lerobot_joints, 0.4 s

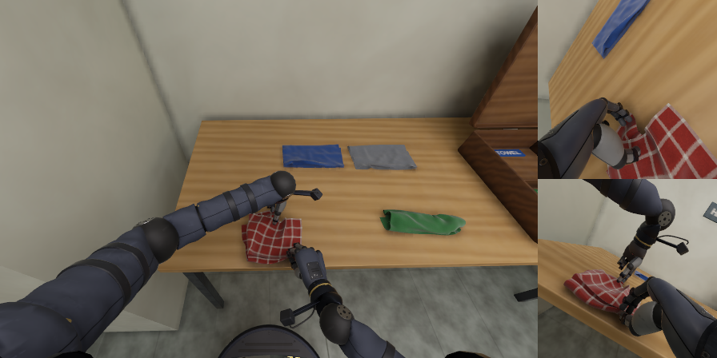R joints -20 27 -41 117 -52 -33 78, 368 -69 25, 46 27 -85, 87 8 49, 0, tips 15 40 123, 23 55 125, 6 55 124, -10 43 56, -22 42 51. L joints 48 5 -71 75 26 -86 57, 516 -20 25, -30 16 -94, -95 3 30, 45, tips 15 -16 124, 23 -77 126, 6 -77 125, -10 -40 66, -22 -39 59. Torso joints 774. Base. Head 0 50. Camera 126 0 681, 64 0 -77, 0 -100 0
{"right_j1.pos": -20.4, "right_j2.pos": 27.3, "right_j3.pos": -40.6, "right_j4.pos": 117.0, "right_j5.pos": -52.3, "right_j6.pos": -33.5, "right_j7.pos": 77.9, "right_grip.pos": 0, "right_thumb_x.pos": 15.3, "right_thumb_y.pos": 40.1, "right_thumb_z.pos": 123.0, "right_index_x.pos": 22.9, "right_index_y.pos": 54.9, "right_index_z.pos": 124.7, "right_middle_x.pos": 6.0, "right_middle_y.pos": 55.0, "right_middle_z.pos": 124.4, "right_ring_x.pos": -10.4, "right_ring_y.pos": 43.0, "right_ring_z.pos": 56.2, "right_little_x.pos": -22.4, "right_little_y.pos": 42.0, "right_little_z.pos": 50.5, "left_j1.pos": 47.6, "left_j2.pos": 5.0, "left_j3.pos": -71.0, "left_j4.pos": 74.6, "left_j5.pos": 25.5, "left_j6.pos": -86.3, "left_j7.pos": 57.0, "left_grip.pos": 47, "left_thumb_x.pos": 15.2, "left_thumb_y.pos": -16.4, "left_thumb_z.pos": 123.9, "left_index_x.pos": 23.5, "left_index_y.pos": -76.5, "left_index_z.pos": 125.6, "left_middle_x.pos": 6.4, "left_middle_y.pos": -76.7, "left_middle_z.pos": 125.0, "left_ring_x.pos": -10.1, "left_ring_y.pos": -39.8, "left_ring_z.pos": 66.3, "left_little_x.pos": -21.6, "left_little_y.pos": -39.1, "left_little_z.pos": 59.4, "t1.pos": 773.8, "forward.pos": 0.0, "left.pos": 0.0, "turn_left.pos": 0.0, "pan.pos": 0.0, "tilt.pos": 50.0}

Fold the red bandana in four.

{"right_j1.pos": -21.0, "right_j2.pos": 29.9, "right_j3.pos": -39.0, "right_j4.pos": 118.5, "right_j5.pos": -50.5, "right_j6.pos": -32.8, "right_j7.pos": 78.3, "right_grip.pos": 0, "right_thumb_x.pos": 16.6, "right_thumb_y.pos": 50.0, "right_thumb_z.pos": 119.8, "right_index_x.pos": 21.9, "right_index_y.pos": 49.7, "right_index_z.pos": 122.7, "right_middle_x.pos": 5.4, "right_middle_y.pos": 51.2, "right_middle_z.pos": 122.8, "right_ring_x.pos": -10.6, "right_ring_y.pos": 42.7, "right_ring_z.pos": 56.4, "right_little_x.pos": -21.9, "right_little_y.pos": 42.0, "right_little_z.pos": 50.9, "left_j1.pos": 47.6, "left_j2.pos": 4.9, "left_j3.pos": -71.0, "left_j4.pos": 74.2, "left_j5.pos": 25.8, "left_j6.pos": -86.1, "left_j7.pos": 56.8, "left_grip.pos": 48, "left_thumb_x.pos": 15.2, "left_thumb_y.pos": -16.5, "left_thumb_z.pos": 123.9, "left_index_x.pos": 24.3, "left_index_y.pos": -79.4, "left_index_z.pos": 126.0, "left_middle_x.pos": 6.4, "left_middle_y.pos": -77.4, "left_middle_z.pos": 124.9, "left_ring_x.pos": -10.1, "left_ring_y.pos": -39.8, "left_ring_z.pos": 66.4, "left_little_x.pos": -20.7, "left_little_y.pos": -39.5, "left_little_z.pos": 58.6, "t1.pos": 773.6, "forward.pos": -0.1, "left.pos": 0.0, "turn_left.pos": 0.0, "pan.pos": 0.0, "tilt.pos": 50.1}
